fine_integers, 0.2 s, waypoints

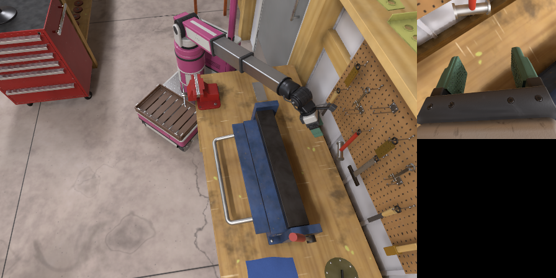R 289 1072 166, 1 71 -70, 91 29 31, 70. Camera 1074 1044 1168, -39 -30 -87, -60 80 -1
28922,107157,16573,-13900,-21705,-9148,6997

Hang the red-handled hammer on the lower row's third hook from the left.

done
